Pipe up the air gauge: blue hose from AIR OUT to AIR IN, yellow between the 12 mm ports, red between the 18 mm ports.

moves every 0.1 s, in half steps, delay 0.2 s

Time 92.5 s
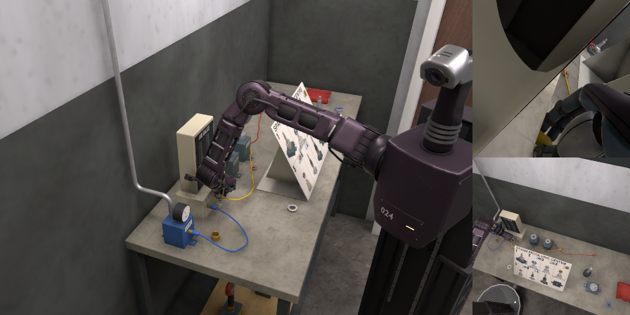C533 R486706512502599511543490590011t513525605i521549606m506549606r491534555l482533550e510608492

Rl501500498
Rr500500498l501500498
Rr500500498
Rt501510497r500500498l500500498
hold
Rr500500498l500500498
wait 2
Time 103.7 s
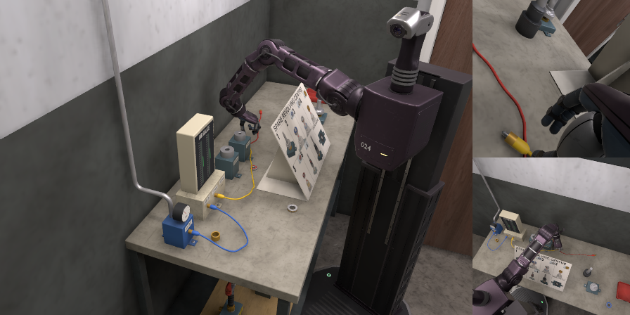C533 R513703615498600505598501519026t512520604i520559605m506559606r492534555l482533550e530609588

R502502501i500499500m500499500
R500520506499498504500t501508498i499495499m500495498l501500499
R499538512498496506500t500502500i500498500m500498500l501500500
R499544512t501511498i499495499m499495498r500500499l500500499
R500538506499498504500t500497501i500501500m500501501r500500501l500500501
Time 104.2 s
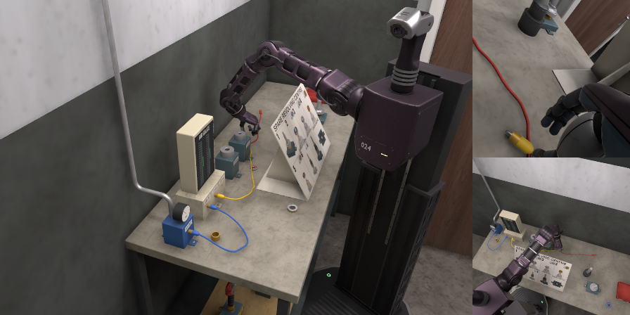C533 R513706616497600504598503519020t513523604i520556605m506556605r492534555l482533550e530610588

R502528501t500498501
R499518498
R492510498502498501500
R486504498502496501500t500499500
R483502495500496500500
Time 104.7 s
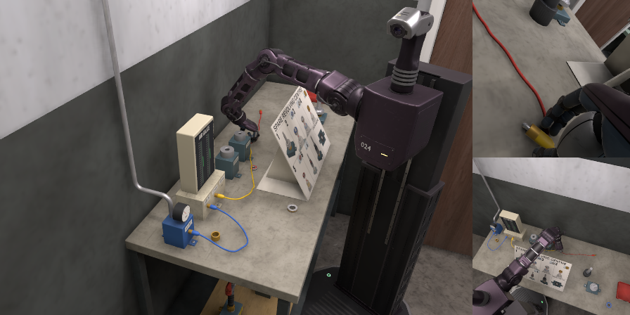C533 R512714617494600503598505521021t513523604i520557605m506556605r492534556l482533551e531618591

R483500495500496500500
R483500495500496500500
R485500496500496500500
hold
R497500497
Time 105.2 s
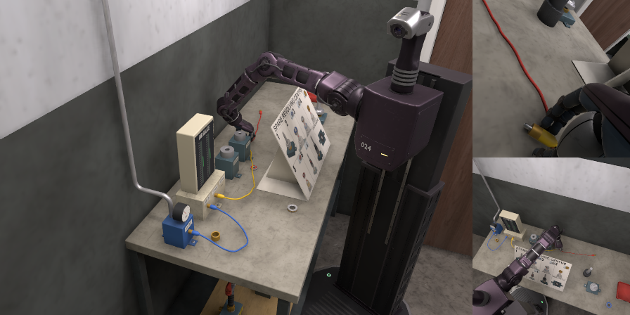C533 R508715617495600503597504524022t513522604i520557605m506557605r492534556l482533551e531622591

hold
hold
hold
R501500498502496501500m499499499
R500500500502492501500
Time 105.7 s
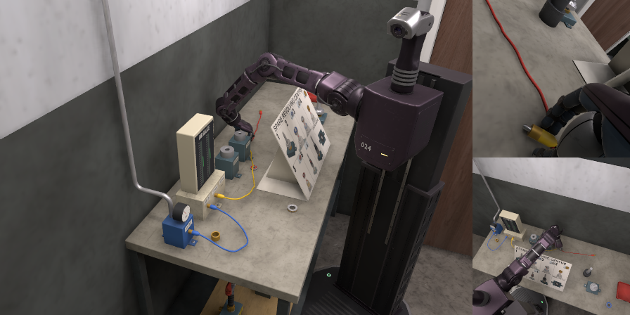C533 R507715617495600503597504525022t513522604i520557605m506557605r492534556l482533551e531623591

R499500502500490500500m499499500
R501500502500492500500
R501498502500492500500
R501498504500492500500
R501500504499492502500m501501500
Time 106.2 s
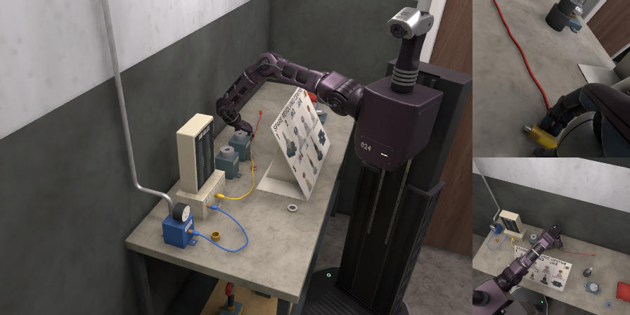C533 R507715617494600503595504531021t513522604i520557605m504556605r492534556l482533551e530622591

R501500502499492502500m501501500
R502498501500492500500
R502500501500492500500m501502501
R500502500
R501504498502496501500
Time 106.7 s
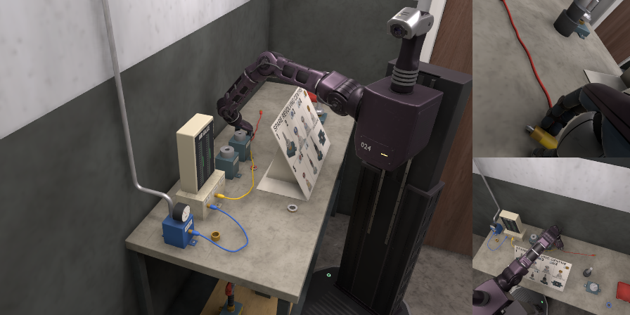C533 R507715618494600502593505537022t513522604i520557605m505556605r492534556l482533551e530621591

R504506495
R505506491500500500500m499500500
R506506487
R507506483m499501501
hold
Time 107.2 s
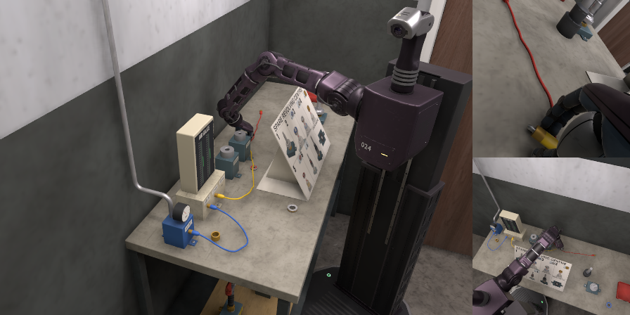C533 R507716618494600503591504540021t513522604i520557605m506555604r492534556l482533551e530621591

R503504490m499503502
hold
Rm500504502
hold
Rm500505502
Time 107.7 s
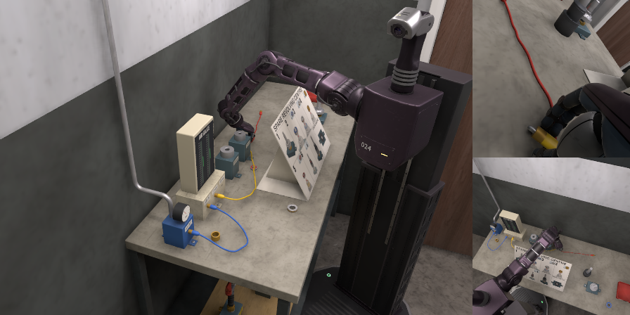C533 R508716617494600503591504540021t513522604i520557605m505555604r492534556l482533551e530620591

hold
Rm500505503
hold
hold
Rm500505502
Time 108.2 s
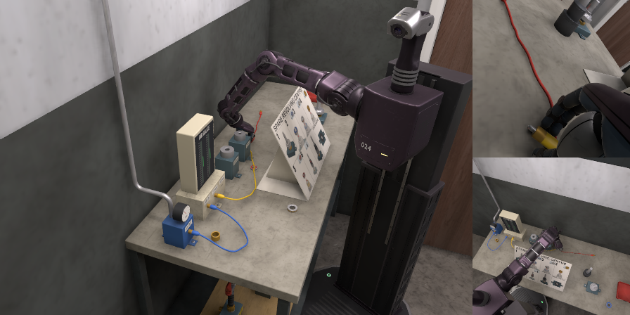C533 R508716617494600503591504540021t513522604i520557605m505555604r492534556l482533551e530620591

Rm499506502
hold
hold
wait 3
Rm500506502
Rt500505500i500496500m500497501
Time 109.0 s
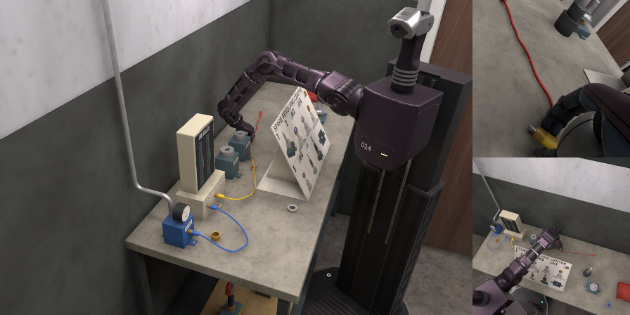C533 R508715617494600503591504540022t513522604i520557605m505556605r492534556l482533551e530620591

Rm500496500
Rm500496500
Rt500504500i500496500m500495500
Rt500504500i500496500
Rt500504500i500496500m500501500
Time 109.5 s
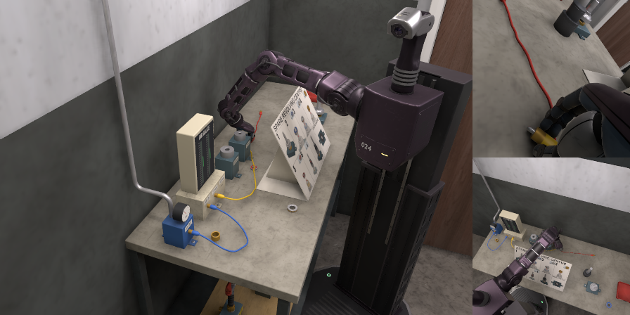C533 R508715617494600503591504540015t513526604i520554605m505554605r492534556l482533551e530620591

Rt500503499i500499499m500498499l500500499
Rt501510497i499495499m500495499r500500498l500500498
Rt501516494i499492497m499491497
Rt502518493i498491497m499490497r500500497l501500498
Rl501500498
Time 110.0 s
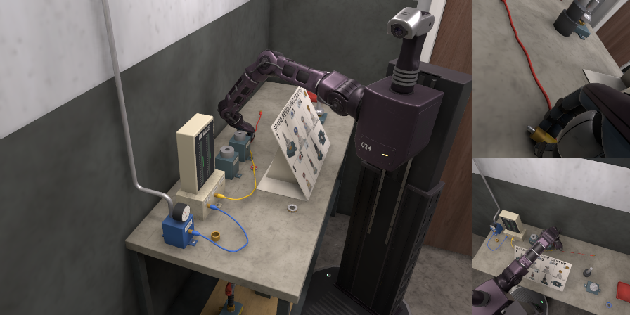C533 R508716617494600503591504540010t513529604i520552605m506552604r492534556l482533550e530620591

Rr500500498
Ri499491497r500500498l500500498
Rr500500498l500500498
hold
Rr499500498l500500498
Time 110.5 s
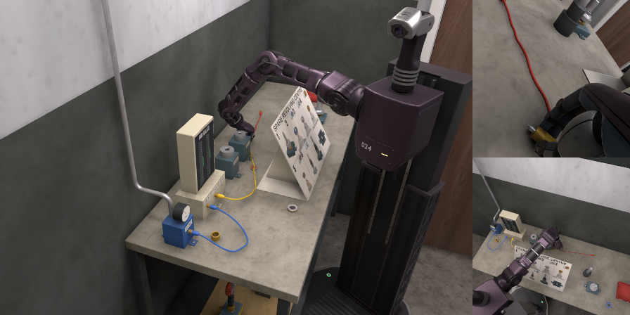C533 R508715617494600503591504540008t513530604i520551605m505551605r492534552l483533547e530620591

hold
R504498495r500500498l500500498
R516482494499500502500
R538470492500498500500
R562474486r500501499l500501499
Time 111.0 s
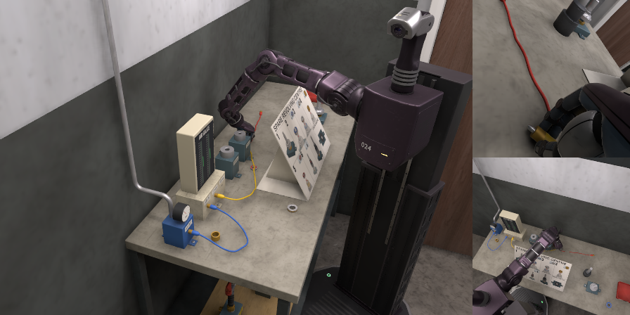C533 R508715616494600502591504540008t513530604i520551605m505551605r492534549l482533544e530620590

R573492483500498500500
R564510486
R542520491501498498500
R522524494r499501499l500501500
R512520495
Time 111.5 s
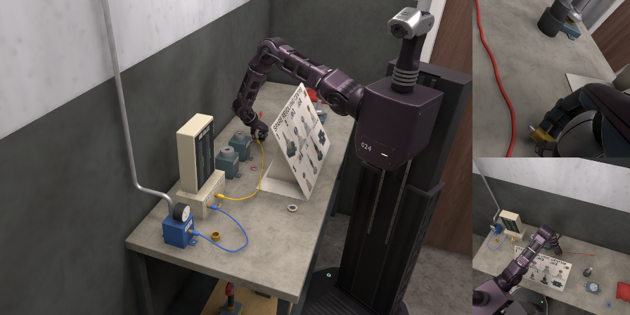C533 R523713614494600502591505542008t513530604i520551605m505551605r492535548l482534543e530608587

R505510497
hold
hold
R501500498
hold
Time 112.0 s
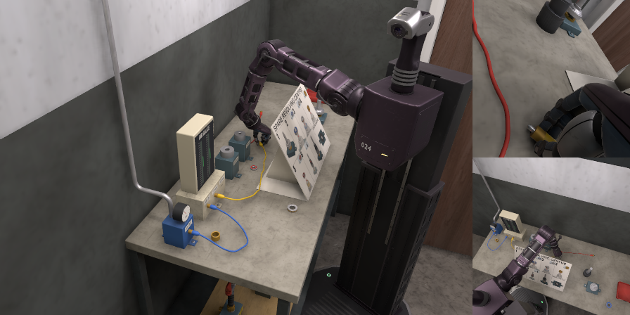C533 R525716613494600503590504542008t514530604i520551605m505550605r491535547l482535543e530610588

hold
R501500498
R501498498
hold
hold
hold
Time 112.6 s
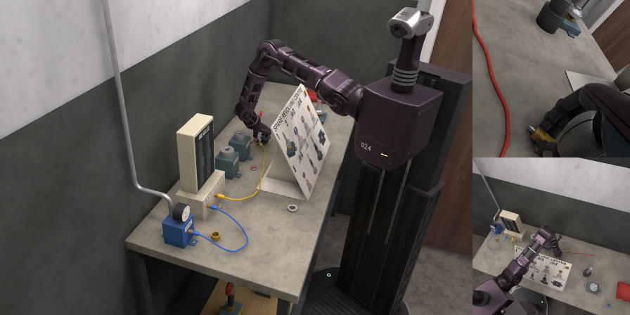C533 R525715613494600503591504542008t513530604i520551605m505550605r491535547l482535543e530610588

R501500498t500514495i499493498m500494498r500501500
Rt500505498i500497499m500498499
Rt500499500i500501500m500501500r500499500
Rt500497500i500503500m500503500r500499500
Rt500496500i500505500m500505500
hold
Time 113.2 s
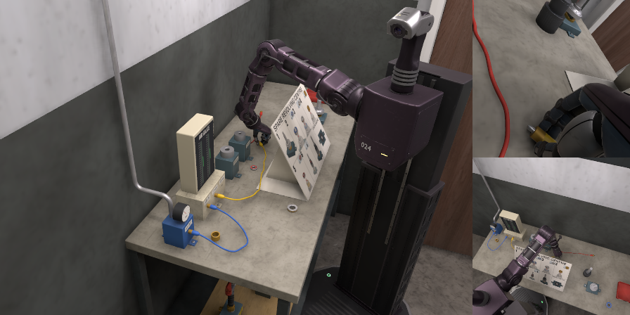C533 R525715613494600503591504542010t513528604i520551605m505551605r491536547l482535543e530610588

Rt500497500i500502500m500502500
Rt500498500m500501500r500498502l500500502
Rt500498500r500499505l500498504
R501500496l501497504
R501504496500498500500r500500503l501499504
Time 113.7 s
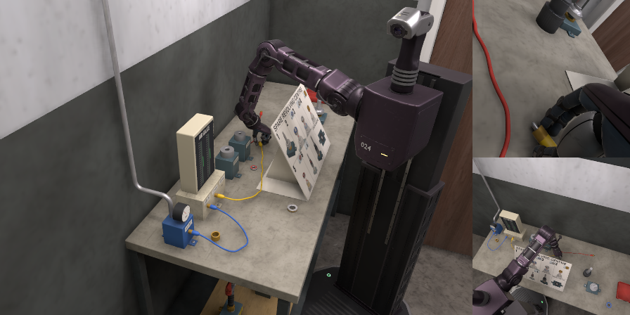C533 R525716613494600503591504542019t513524604i520556605m505556605r491535548l482535543e530610588

R501502496501496498500r500500502l500500502
R501500496501496498500r500500502l500500502
R502502494501496498500
Rm500501501r500500502
R504504495501496498500
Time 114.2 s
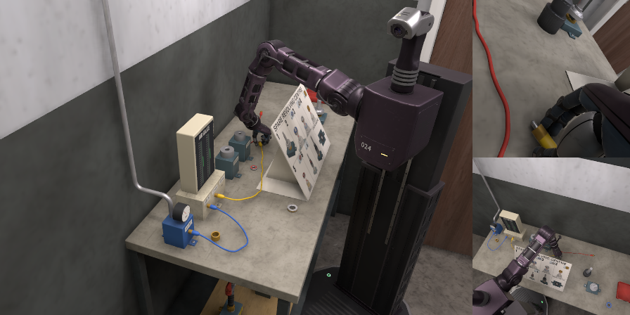C533 R525716613495600503590503544020t513523604i520556605m505556605r491534553l482533548e530610588

Ri500501500
R501506496500498500500m500502501
hold
Rm500503501
R501504496m500503502
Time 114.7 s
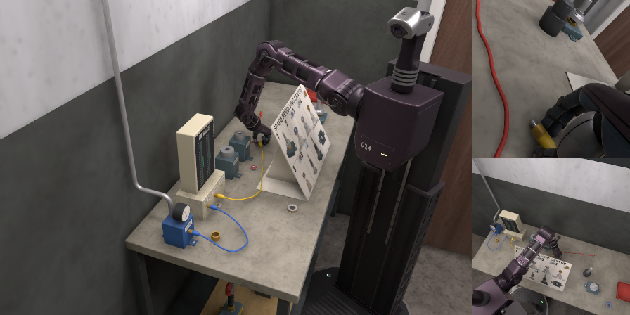C533 R526716612497600503588502547019t513523604i520555605m505555604r491534555l482533549e530610588

Rm500504502
R501504496500502500500
R501502496500504500500
R502502494499506502500m500504502
Ri499501500m500504502
R501502496500504500500m500504502
R501500496500506500500i500499500m500504502
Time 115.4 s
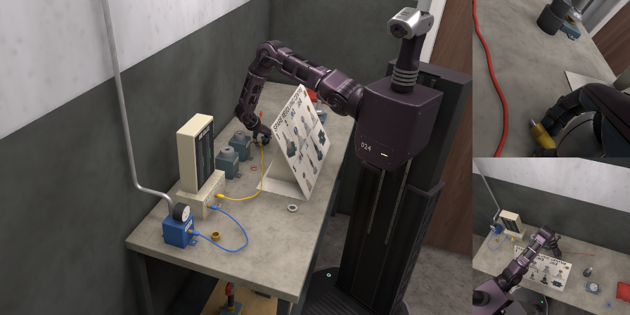C533 R526716612496600503590502545020t513523604i520556605m505556605r491534555l482533549e530610588

hold
R501502498501504502500m500504502
R501502498502506501500
R501500496500506500500
R501500496500504500500
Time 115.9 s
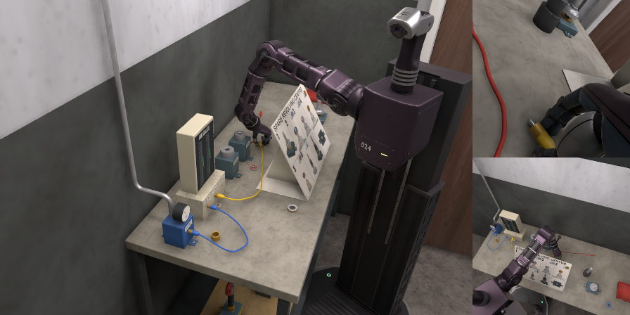C533 R526716612496600504591502541020t513523604i520556605m505557605r491534555l482533549e530610588

R501500496499504502500
R503500497500504500500
R504502495500506500500m500502500
Rm500501500
R499502496499504502500
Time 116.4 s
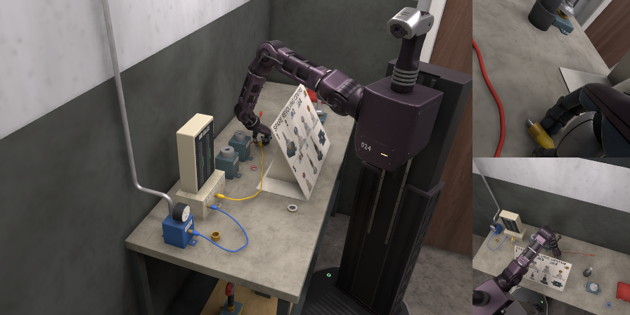C533 R526715612497600504593502537021t513523604i520556605m505558606r491534555l482533549e530610588

R499502496500504500500m500500501
R501502496500506500500m500499500
hold
R501504498499504502500
hold
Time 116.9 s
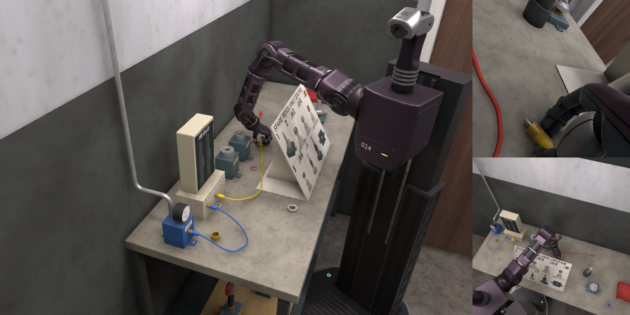C533 R526716611497600504594501534021t513523604i520556605m506558606r491534555l482533549e530611588

Rm500499500
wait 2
Rt500504500i500495500m500495500l500500501
hold
Ri500495500
Rt500503500i500495500m500496500
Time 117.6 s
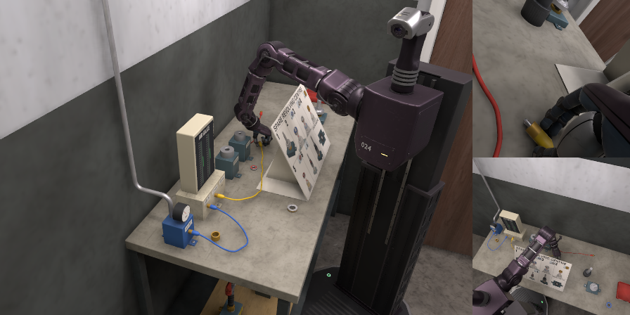C533 R526716611497600504595502532019t513523604i520555605m506556605r491534555l482533549e530611588

Rt500499501i500499500m500496501
Rt500498500m500496500
Rm500495500
Rt500506499i499497499m500499500
Rt501513497i499493498m499497498r500500499l501500499
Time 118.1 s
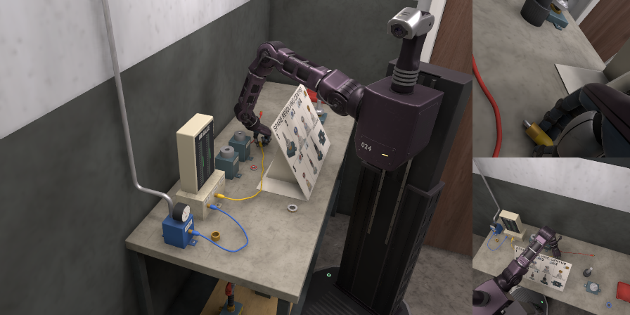C533 R526716611497600504595502532013t513524605i520551606m506548605r491534555l482533550e530611588

Rt501520494i498490497m499495497r500500497l501500498
R499502498502502501500t501519493m499493496
Rl501500498
Rt502517494i499490497r500500498l501500498
Rm500492496r500500498
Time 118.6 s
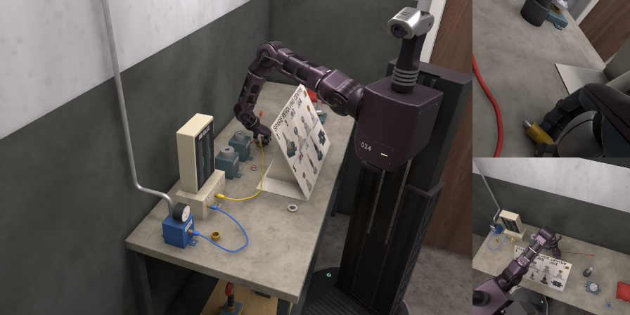C533 R526716611497600505595502532009t512527604i520550605m505548604r491534553l482533548e530611588

Rr500500498l500500498
hold
R501490496500496500500t503523491i497488495m499489495r500500498l500500498
R506468493500488500500t503524490r500500498
R514448487500478500500l500501498
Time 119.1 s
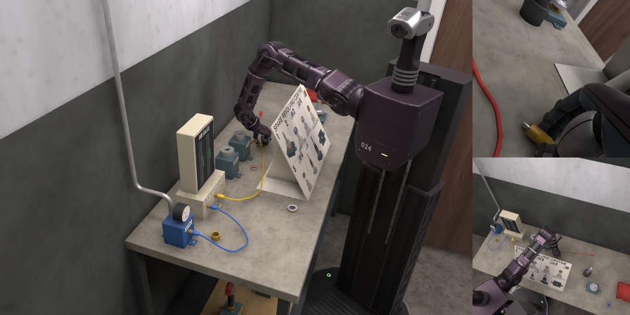C533 R526716611497600505595502532008t512527604i521549606m506548604r492533550l482533546e530612588

R522438479502470499500m499489494r500501498
R524444473502466499500
R523454469501464496500
R516464463501464496500
R507472452501464498500i498487494m501490495r500501499l500501499
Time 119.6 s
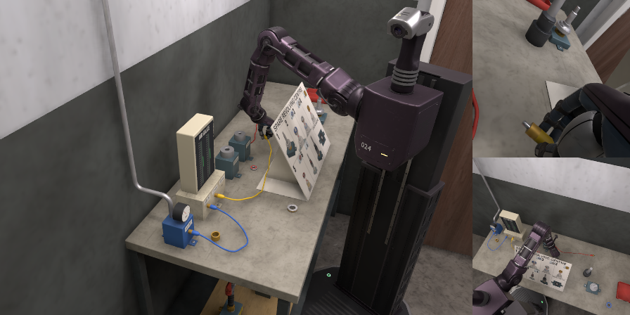C533 R530703607496600505585501553007t512528604i520549605m503547604r492534548l482534543e530598581

R500478440501464498500t503525490i498487495
R490486431501464498500
R482498431499464498500
R476516435498466499500
R471530448498470501500
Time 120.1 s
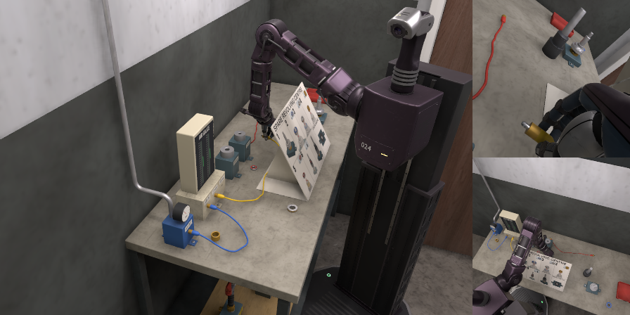C533 R530697593497600505563498578006t512529604i520550606m504546604r492535547l482535542e527589570

R468536466498474501500t503522491m501490496r499501500
R465530484498478501500t503518493i498489496m501492497
R468522495498484501500t503520492i498488496m500490496e488522499
R478512498498490499500m499490495r500501500
R490504499t502519493i497490496m499490495
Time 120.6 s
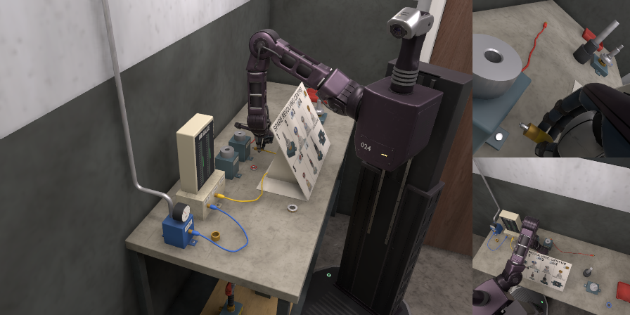C533 R522705583496600502542500591007t512528604i521549605m506548605r491536547l482535542e522595567

hold
R502500501499500502500
hold
hold
hold
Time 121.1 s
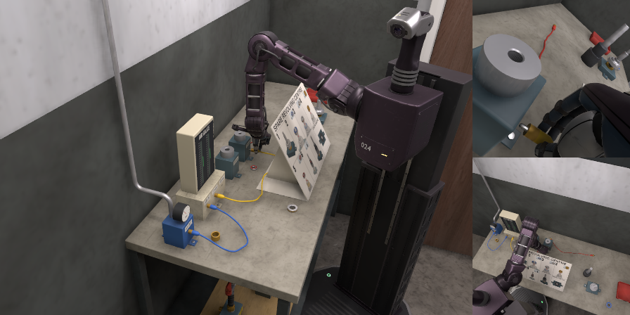C533 R520706584496600501539501592007t512528604i520548605m506548605r491536547l482535542e521597567

R502498499501508498500
R502498499499514496500
R502500501497518495500
R502502501497518495500
R502500501499514496500
R502500499499510498500
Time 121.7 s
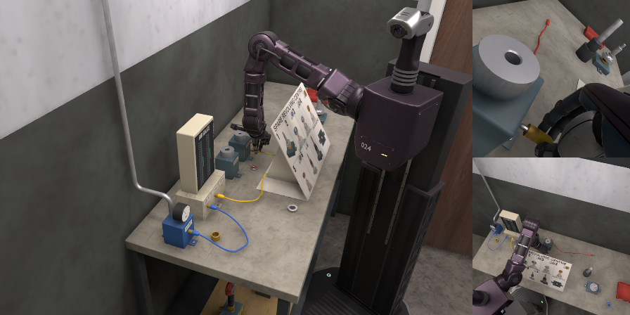C533 R520706584498600500546501589007t512528604i520548605m506548605r491536547l482535542e521597568

R502500499498506499500
hold
hold
hold
R499498498
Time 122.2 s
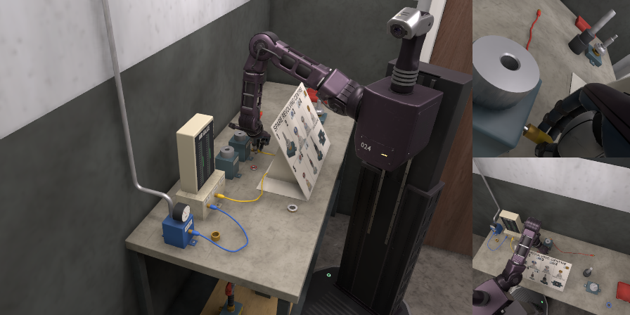C533 R520706584500600499554501584007t512528604i520548605m506548605r491536547l482535542e522598570

R496498499502502501500
R496498501
R495500503
R493500502
R493500502i498491497
R493498502
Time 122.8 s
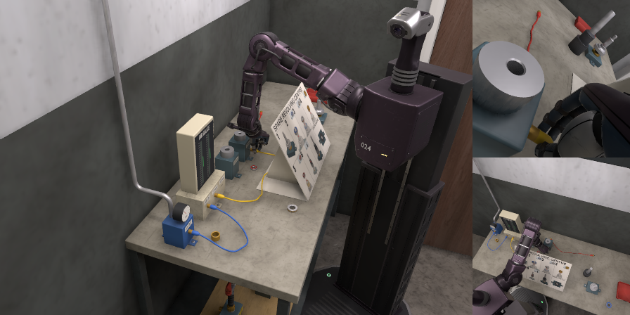C533 R519706585500600500554500584007t512528604i520548605m506548605r491536547l482535542e522598570

R493498502
R491500502t504522492m499489495
R489500503t504524490i498489496m499487494
R501500498500500500500t505526489i498488495m499486493
Rm499485492
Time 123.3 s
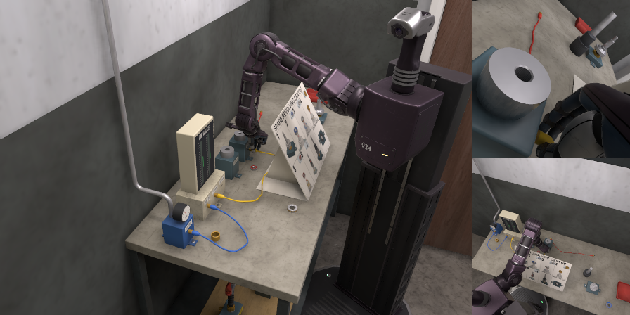C533 R517706585500600500554500584007t510529604i520548606m506549606r491536547l482535542e522599570

hold
hold
hold
hold
Rt505528487m495484491
R497498497t506534482i496485493m495481488
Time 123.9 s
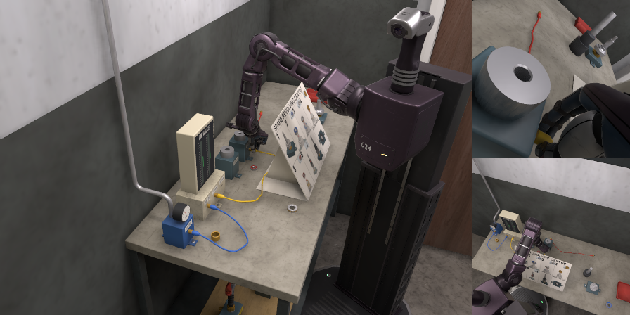C533 R518706585501600500555500584007t511528604i521547605m509549606r491536547l482535542e522599570

Rt507534481m495480488
R493498496501502502500
R491498495499506502500t506534482i493483492m498481490
R488498497499508502500
R485498500500508500500
R484498500500506500500
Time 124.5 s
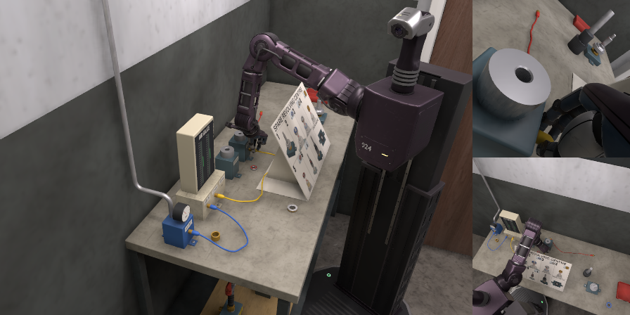C533 R517706585500600500557500582006t511529604i524547605m505549606r491536547l482535542e522599571

R482498499499506502500
R479498501501504502500
R477498500501504502500
R477500500t509533482m499478488
R479498501
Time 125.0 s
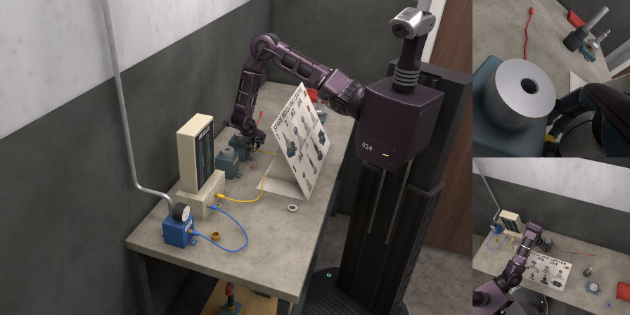C533 R516706586501600500562499578005t507531603i524546605m504551607r491536547l482535542e522600572

R479498501
hold
hold
hold
R499500498500500500500
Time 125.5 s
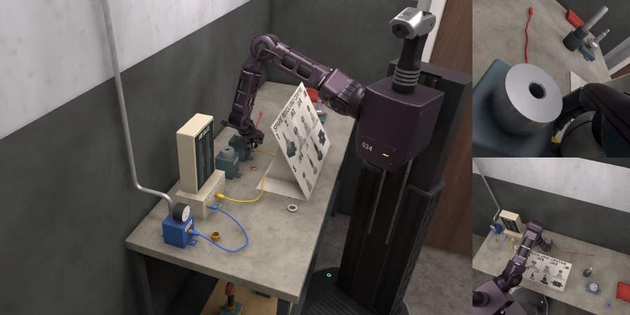C533 R514706586501600500563499577004t503532603i524546605m507551608r491536547l482535542e522601573

hold
Rt514532483
hold
R501498498500500500500
hold
hold
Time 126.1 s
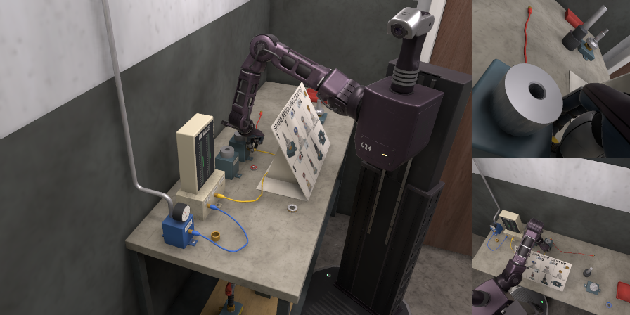C533 R515706586501600500564499577003t504532603i524545605m508551608r491536547l482535542e522601573

Rt515533482i492485493m496477487
hold
R501500498500500500500
R502500499
Ri495483492
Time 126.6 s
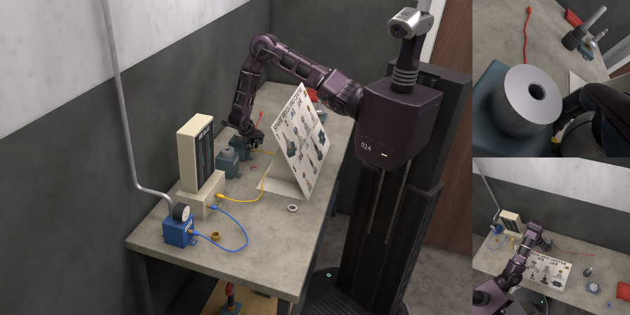C533 R515706586501600500564499577004t504532603i522546605m507551608r491536547l482535542e522600573

hold
Rt511523491i497489495m498484492
Rt503506499i499497499m500496499
Rt500499500i500502500m500501500
Rt500497500i500504500m501504500
Rt502494500i500507500m500506499r500500501l500500501
Rt506488500i501513499m499510497r500498503
